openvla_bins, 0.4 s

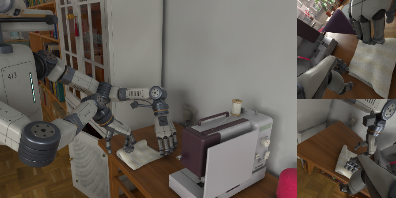R -114 189 906, -7 96 28, 86 -8 51, 47, tips 15 15 124, 21 77 125, 4 78 125, -12 78 121, -27 81 110. L 55 199 963, 8 89 44, -13 -43 89, 36, tips 15 -21 124, 21 -72 125, 4 -72 125, -13 -72 122, -27 -75 109. Camera 512, 0 -95 -32

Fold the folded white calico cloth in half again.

124 134 141 128 128 128 124 128 128 128 128 128 128 128 128 128 128 128 128 128 128 128 128 128 128 128 128 128 99 128 128 128 128 128 128 128 128 128 128 128 128 128 128 128
